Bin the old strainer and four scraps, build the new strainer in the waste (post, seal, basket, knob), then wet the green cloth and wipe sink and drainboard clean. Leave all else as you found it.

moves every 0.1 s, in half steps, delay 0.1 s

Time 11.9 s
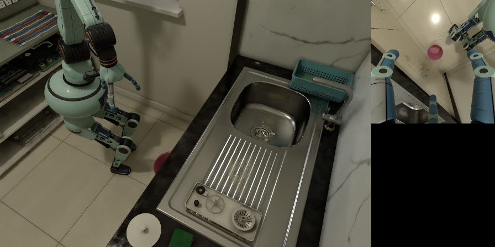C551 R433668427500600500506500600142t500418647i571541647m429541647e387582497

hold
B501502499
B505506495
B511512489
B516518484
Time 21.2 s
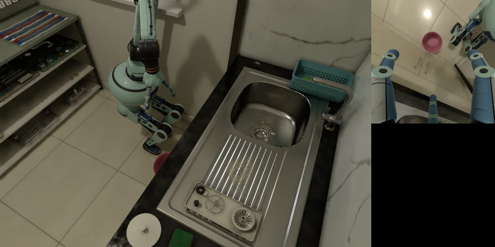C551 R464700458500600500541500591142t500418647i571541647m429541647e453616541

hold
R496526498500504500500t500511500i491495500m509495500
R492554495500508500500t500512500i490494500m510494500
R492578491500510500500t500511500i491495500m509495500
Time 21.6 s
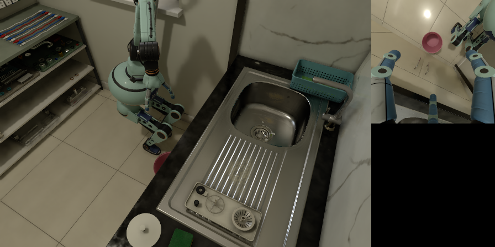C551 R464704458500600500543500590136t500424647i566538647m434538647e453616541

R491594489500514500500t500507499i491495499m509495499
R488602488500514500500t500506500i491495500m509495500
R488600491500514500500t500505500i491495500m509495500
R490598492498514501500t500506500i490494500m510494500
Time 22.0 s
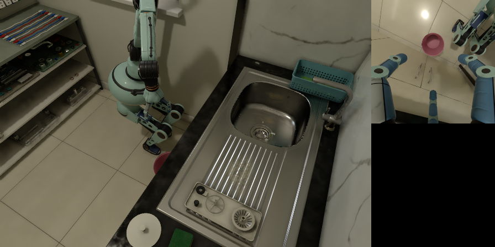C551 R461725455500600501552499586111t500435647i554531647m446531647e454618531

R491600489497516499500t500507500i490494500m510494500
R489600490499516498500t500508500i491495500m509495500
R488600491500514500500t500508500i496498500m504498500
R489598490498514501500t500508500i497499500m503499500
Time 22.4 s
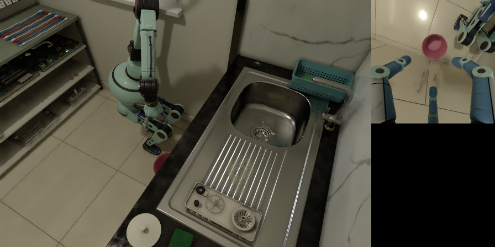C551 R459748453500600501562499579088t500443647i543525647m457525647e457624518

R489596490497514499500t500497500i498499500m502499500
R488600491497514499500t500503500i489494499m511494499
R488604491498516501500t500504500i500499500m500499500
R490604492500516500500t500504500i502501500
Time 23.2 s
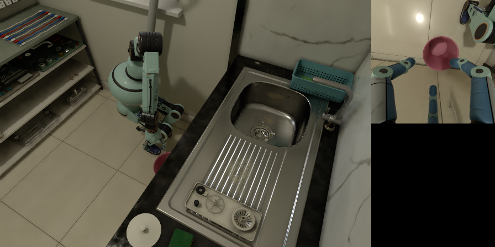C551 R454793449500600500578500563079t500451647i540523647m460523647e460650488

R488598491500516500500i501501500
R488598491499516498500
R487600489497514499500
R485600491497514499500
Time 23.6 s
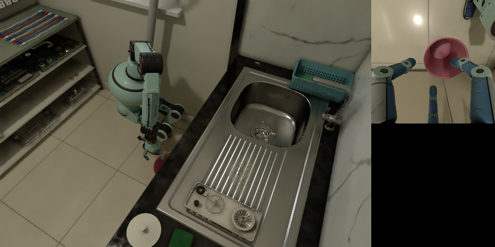C551 R451815447500600501584500554080t500452647i541524647m459524647e460668476

R485600491500514500500
R487600489500514500500
R491594489497514499500
R493576493497512499500
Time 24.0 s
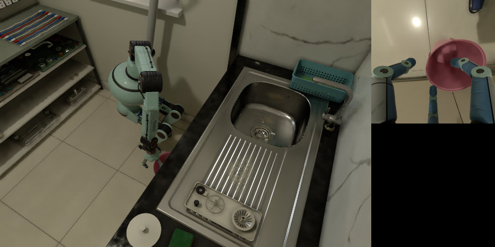C551 R448838445500600501590500544080t500452647i541524647m459524647e458689469

R496548493497508499500
R500524496
R501506497
R500500500500500500500
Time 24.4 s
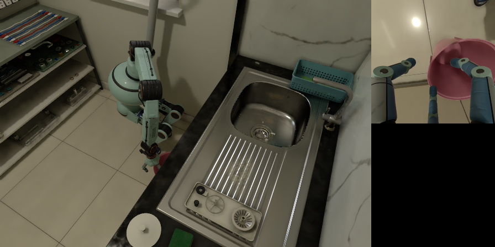C551 R447847444500600500592500540080t500452647i541524647m459524647e457701467

hold
hold
R500508507500508500500
R499516517500518500500
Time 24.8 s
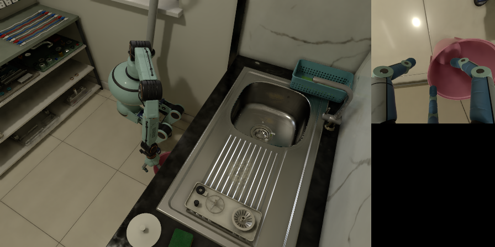C551 R447847444500600500592500539080t500452647i541524647m459524647e457701467

R496524528500526500500
R495530534500532500500
R497534533500532500500
R497538530500530500500
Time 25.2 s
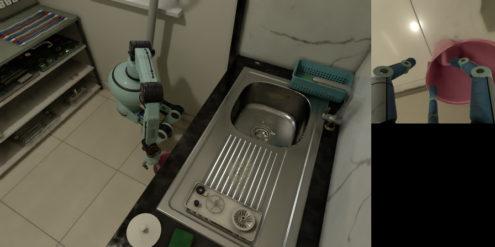C551 R447853451500600500598500519080t500452647i541524647m459524647e458705467

R497544518500518500500
R498550508
R499552503
R498550501
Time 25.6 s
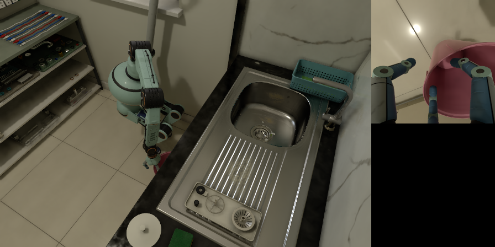C551 R446863454500600500600500508080t500452647i541524647m459524647e458714468

R499540498
R499526498
R499514498
hold
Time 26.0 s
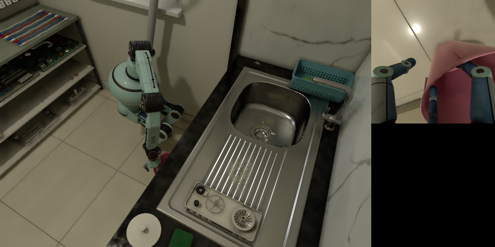C551 R446871455500600500600500508080t500452647i541524647m459524647e457723469

hold
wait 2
Rt500505500i496497500m504497500
hold
Rt500505500i496497500m504497500
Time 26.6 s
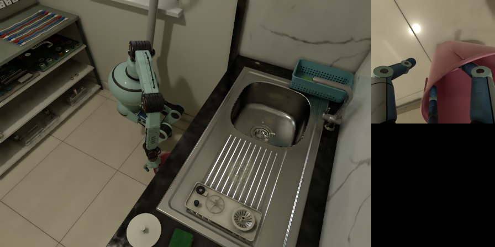C551 R446871454500600500600500508078t500453647i541524647m459523647e457723469

Rt500505500i496498500m505498500
Rt500505500i495498500m505498500
Rt500506500i495498500m505498500
Rt500506500i495497500m505497500
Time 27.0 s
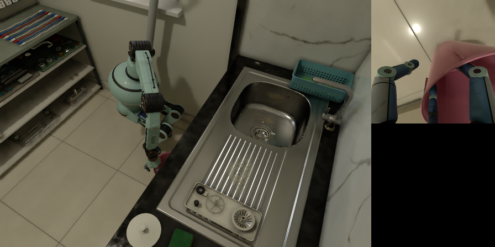C551 R446871454500600500600500508065t500460647i536521647m465520647e457723469

Rt500506500i495497500m505497500
Rt500506500i495497500m505497500
Rt500506500i495497500m505497500
Rt500506500i495497500m505497500
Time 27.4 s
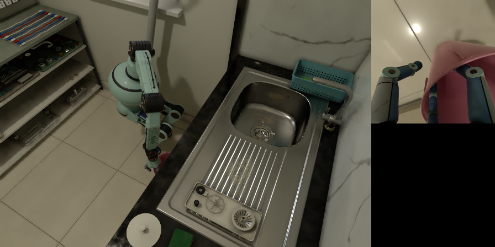C551 R446871454500600500600500508052t500467647i530517647m471517647e457723469

Rt500506500i495497500m505497500
Rt500506500i495497500m505497500
Rt500506500i495497500m505497500
Rt500506500i495497500m505497500
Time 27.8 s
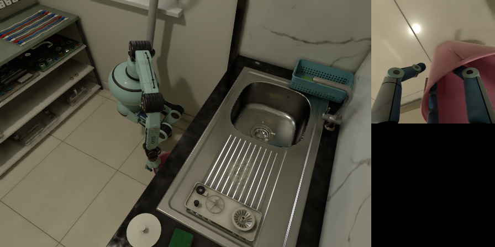C551 R446871454500600500600500508038t500475647i524514647m477514647e457723469

Rt500506500i495497500m505497500
Rt500506500i495497500m505497500
Rt500506500i495497500m505497500
Rt500506500i495497500m506496500
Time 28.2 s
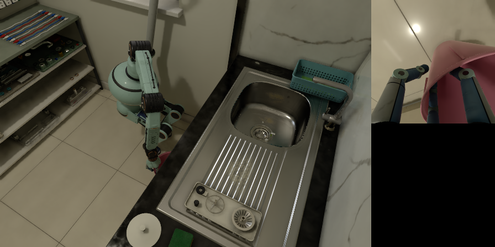C551 R446871454500600500600500508024t500482647i518511647m482511647e457723469

Rt500506500i495497500m506496500
Rt500506500i495497500m506496499
Rt500506500i495497500m506496499
Rt500506499i494497499m506496499
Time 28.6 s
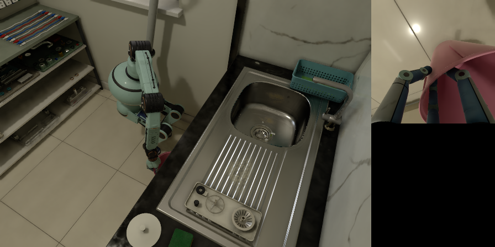C551 R446871454500600500600500508011t500490647i513508647m488508648e457723469

Rt500501499i499499499m506496499
Rm506495499
Rt500506497i494495497m506495496
Rt500516492i483489490m517489488
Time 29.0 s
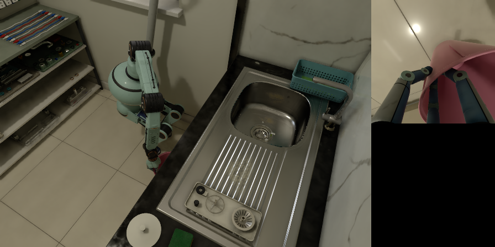C551 R446871454500600500600500508006t500490647i511507647m491506648e457723469

Rt500524486i474484481m525484479
Rt500526484i473483478m526483477
hold
R497494499i475483479
R492490498t500524484
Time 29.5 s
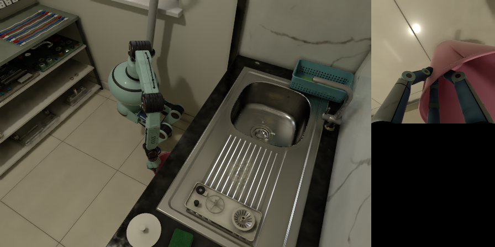C551 R446871454500600500600500508000t500493647i506506645m495506646e457724469

R472490496500504500500
R454492493500508500500
R441496492500510500500
R436496492500512500500
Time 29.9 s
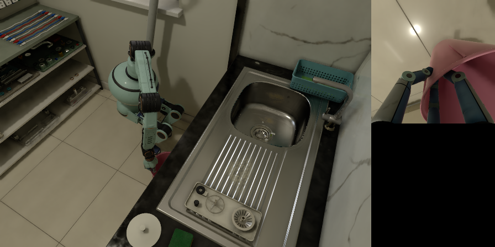C551 R440869453500600500600500505000t500493647i506506645m495506646e452722467

R435498493500512500500
R435500493500512500500
R435500493500512500500
R435498493500512500500
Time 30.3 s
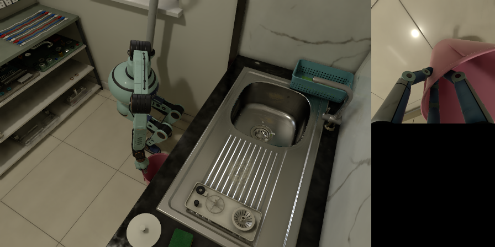C551 R425869452501600500600499496000t500493647i506506645m495506646e441722466

R436496495498512501500
R434496496499512503500
R432498500501512502500
R433498501500512500500
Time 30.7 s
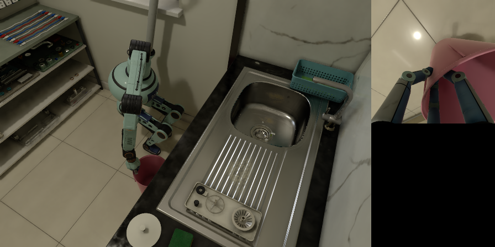C551 R411869451500600500599500487000t500493647i506506645m495506646e429722465

R435498505500514500500
R434498508500514500500
R435498509500514500500
R434498510500514500500
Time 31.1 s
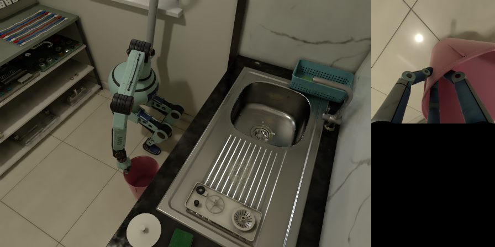C551 R396869451500600500597500477000t500493647i506506645m495506646e417723466

R435498512498514501500
R434498515498514501500
R435500516501514502500
R436502518501514502500
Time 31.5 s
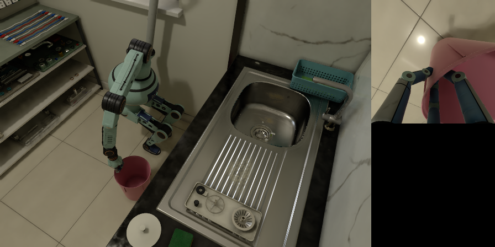C551 R382869454500600499594500467000t500493647i506506645m495506646e405724469

R440500520500514500500
R440498525500516500500
R439498526500514500500
R438498529500514500500
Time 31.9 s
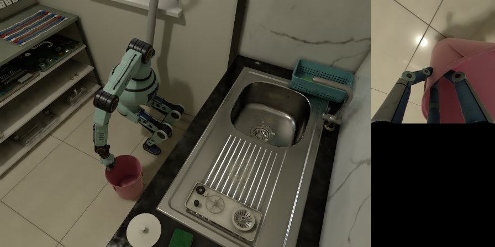C551 R368869459500600500590500456000t500493647i506506645m495506646e394725474

R439498530500514500500
R442498531499514503500
R443500533499514503500
R445500536500514500500
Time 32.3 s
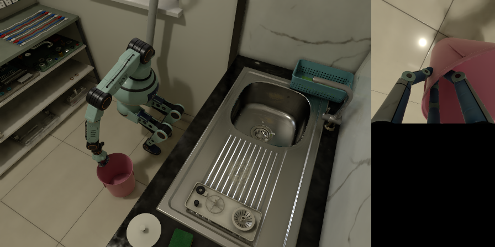C551 R354869466500600500585500447000t500493647i506506645m495506646e384725479

R445500541500514500500
R446500538500514500500
R447500540500514500500
R447500544501514502500
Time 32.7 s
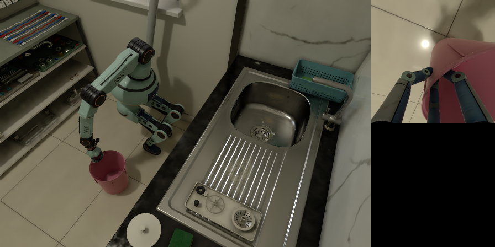C551 R342869474500600500579500438000t500493647i506506645m495506646e374727486

R450498545501514502500
R452498544500514500500
R454498544500514500500
R456500546500512500500
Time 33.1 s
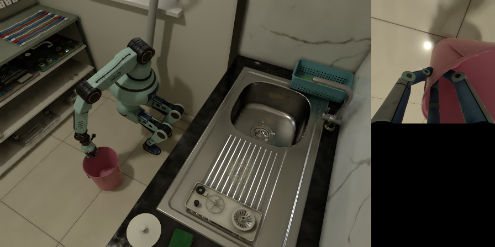C551 R330869483500600500571500430000t500493647i506506645m495506646e365728495

R457500548501512502500
R457500552501514502500
R458498554500514500500
R460496553500512500500
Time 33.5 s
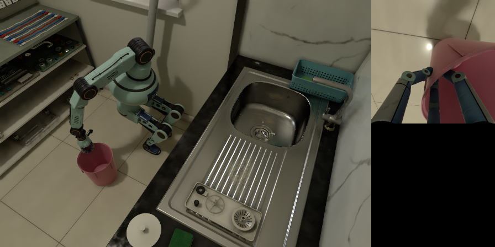C551 R321869494500600500564500423000t500493647i506506645m495506646e358729503

R465500547501512502500
R470506539501510502500
R481510523500506500500
R495510508
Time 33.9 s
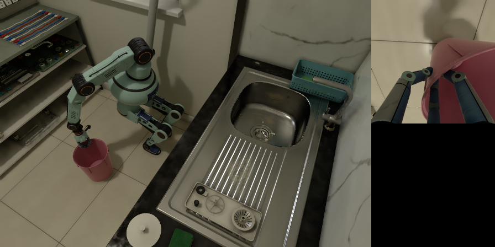C551 R313870505500600500557500418000t500493647i505506645m495506646e353730512

hold
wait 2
R500500500t500513493i487491491m514490490
Rt500499500i499500500m501500500
Rt500498500i502501500m498501500
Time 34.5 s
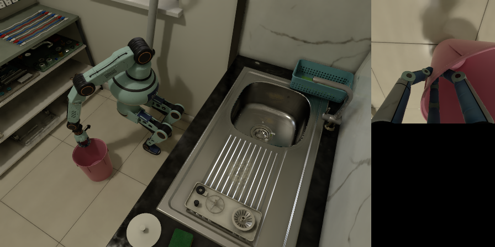C551 R312871506500600500556500417000t500493647i506506645m495506646e353732514

Rt500496500i503502500m497502500
Rt500490499i509504500m491504500
Rt500478499i519509501m480509500
Rt500472499i528514501m471514500
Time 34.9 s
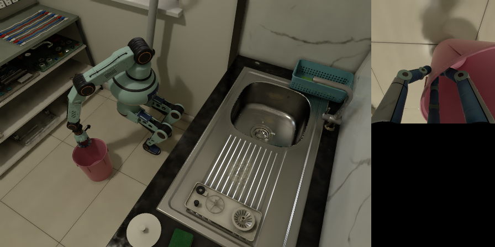C551 R312871506500600500556500417014t500484647i512509646m489509646e353732513

Rt500477499i522511500m477511500
Rt500487500
hold
Ri502501500
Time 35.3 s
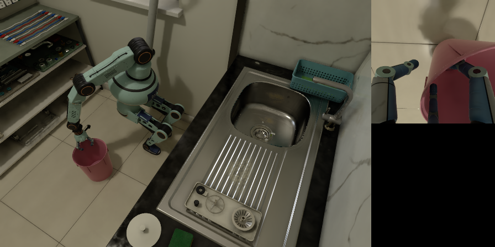C551 R312871506500600500556500417068t500458646i536521646m464521646e353732513

Rm499500500
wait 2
R499484498
R499464498
R500444500
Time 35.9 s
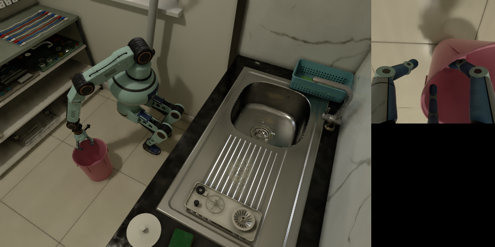C551 R312869506500600500556500417070t500457647i537521646m463522646e352730513

R500434500
R502428499
R505426497
R509422492502498499500
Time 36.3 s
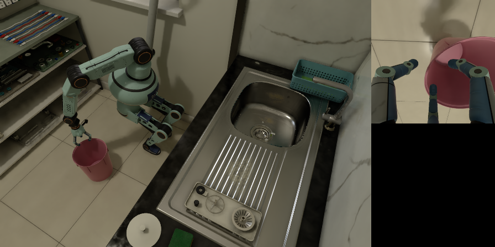C551 R312854505499600500556500417070t500457647i537521646m463522646e351715511

R512416485502496499500
R514414480499496498500
R512414478499496498500
R514412477502496499500
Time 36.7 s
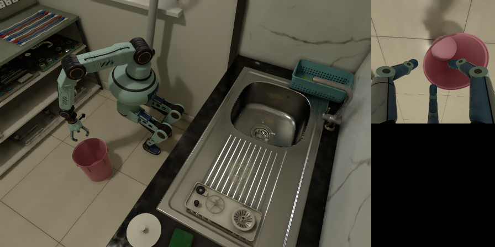C551 R315835502499600499559500419070t500457647i537521646m463522646e353697508

R515414479502496499500
R513432483
R508456486501498497500
R502478492
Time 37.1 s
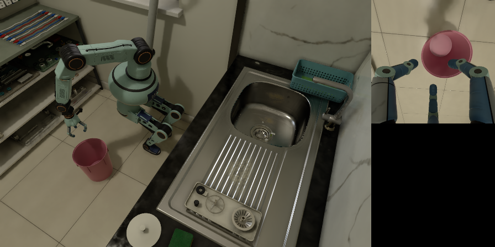C551 R318818498499600500560500420070t500457647i537521646m463522646e358680505

R501494497
hold
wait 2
R497494499e498494501
R497480499e496480500
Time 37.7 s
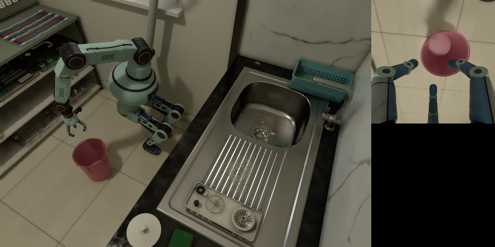C551 R318817497500600500561500421070t500457647i537521646m463522646e359678505

R497466499e492464502
R500456500e492452502
R500448500e495444503
R500448500e495446503
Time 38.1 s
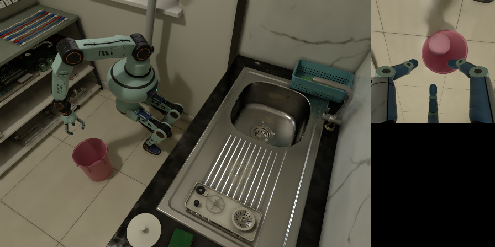C551 R317810497500600500561500420070t500457647i537521646m463522646e358670505

R502454499e495452503
R502460499e495456503
R500462500e495458503
R500462500e495460503
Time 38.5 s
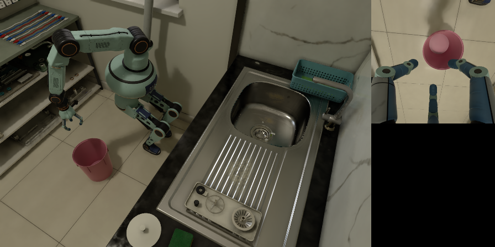C551 R318799497500600500561500421070t500457647i537521646m463522646e357659506

R500460500e495458503
R500458500e497456502
R500456500e498456504
R500464500e497462502
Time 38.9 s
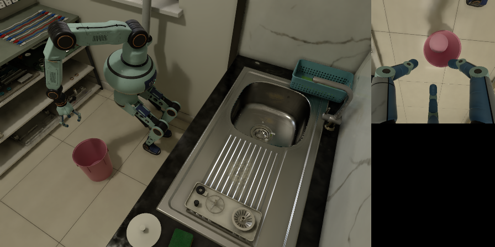C551 R318790497500600500561500420070t500457647i537521646m463522646e356650506

R500476500e496474500
R498490501
R498498501
hold
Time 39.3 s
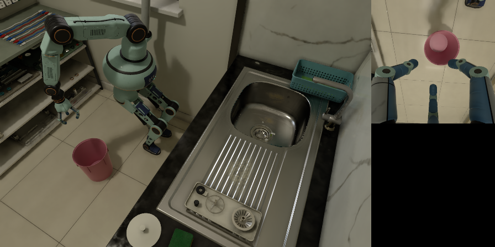C551 R317784497500600500561500421070t500457647i537521646m463522646e355644507

hold
hold
B503499500
B511496499
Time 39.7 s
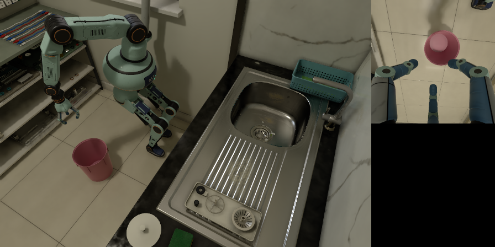C551 R317784497500600500561500421070t500457647i537521646m463522646e355644507

B523492497
B535489495
B545485494
B552483493
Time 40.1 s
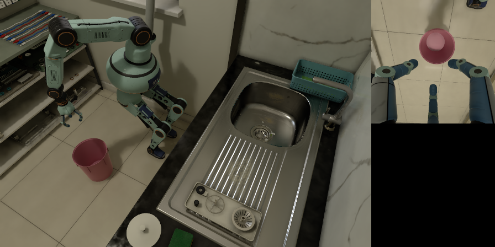C551 R326784490500600500560500420070t500457647i537521646m463522646e362644501

B557481493
B558480493
B559480492
B556482493
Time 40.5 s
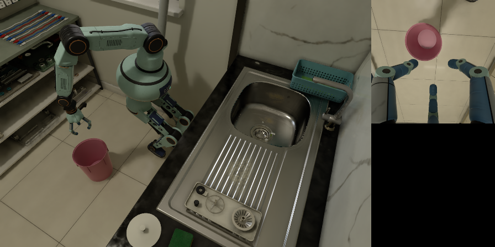C551 R344784474500600500558500419070t500457647i537521646m463522646e379644485

B549484494
B541486495
B531490496
B520493497
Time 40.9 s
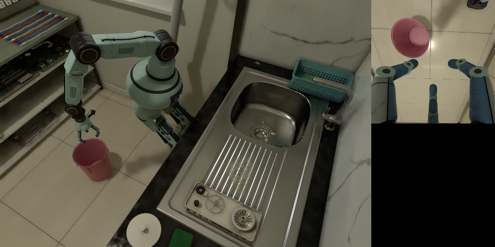C551 R359784461500600500557500418070t500457647i537521646m463522646e395644470

B508497498
hold
hold
hold
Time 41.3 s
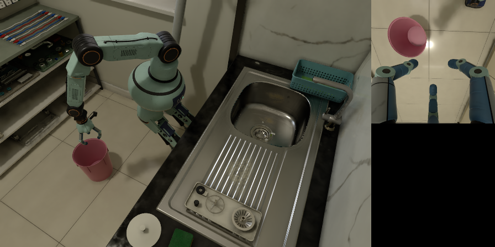C551 R361784459500600500556500417070t500457647i537521646m463522646e399644466

hold
hold
hold
R514482489500496500500t500495500i504502500m496502500
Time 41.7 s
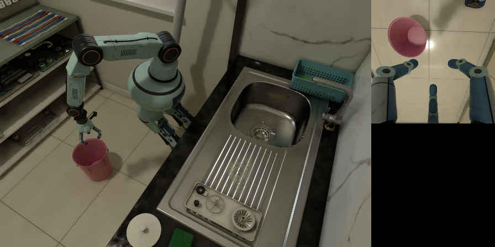C551 R361784459500600500556500417070t500457647i537521646m463522646e399644467

R531462474500492500500t500485500i513508500m487507500
R544442461500490500500m487507500
R551430453500488500500
R556424449500486500500i504502500
